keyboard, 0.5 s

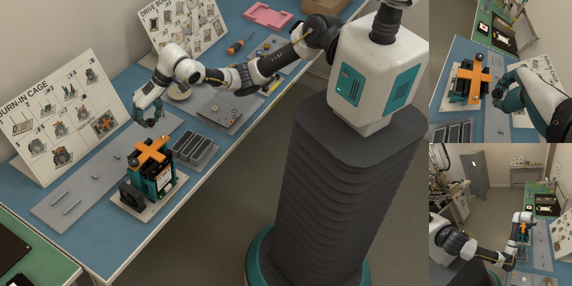R -196 1062 1051, 0 100 0, -87 0 -49, 21, tips 15 28 125, 24 64 126, 7 63 125, -10 43 56, -22 42 51. Base. Camera 2154, 1 74 67, 100 -1 0

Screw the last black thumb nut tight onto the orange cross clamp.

> d13 f11 s16 x15
